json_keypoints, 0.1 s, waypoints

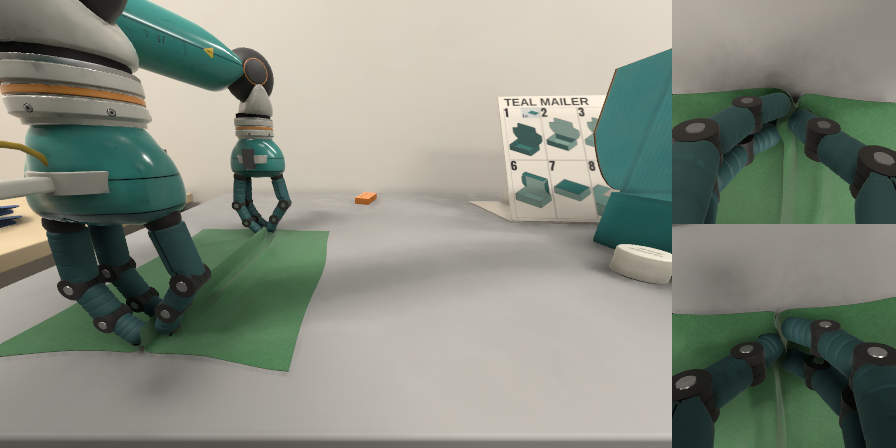R 342 152 18, 1 0 -100, 8 100 1, 0, tips 0 -9 146, 12 7 147, -12 4 148. L 582 132 18, 0 0 -100, -7 -100 0, 1, tips 0 11 147, 12 -4 147, -12 -10 148. Base. Head 0 19. Camera 188 0 152, 95 0 -32, 0 -100 0
{"right": {"points": [340.3, 151.3, 138.0, 341.0, 141.9, 18.0, 342.5, 161.8, 18.1], "thumb": [0.0, -9.4, 146.2], "index": [11.5, 6.8, 147.3], "middle": [-11.5, 4.0, 147.8]}, "left": {"points": [582.2, 131.8, 138.3, 581.5, 121.3, 18.2, 583.0, 142.6, 18.3], "thumb": [0.0, 11.5, 147.0], "index": [11.5, -4.3, 147.1], "middle": [-11.5, -9.6, 147.9]}, "base": [0.0, 0.0, 0.000], "head": [0.000, 0.331]}

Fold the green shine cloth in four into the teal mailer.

{"right": {"points": [340.7, 150.1, 135.0, 340.9, 141.1, 14.9, 342.4, 161.0, 15.1], "thumb": [0.0, -2.1, 143.0], "index": [11.5, 0.6, 144.6], "middle": [-11.5, -2.6, 144.5]}, "left": {"points": [582.2, 133.3, 134.3, 581.6, 124.0, 14.2, 582.8, 144.0, 14.3], "thumb": [0.0, -10.4, 135.6], "index": [11.5, 8.9, 139.9], "middle": [-11.5, 8.3, 139.6]}, "base": [0.0, -0.6, 0.000], "head": [0.002, 0.331]}
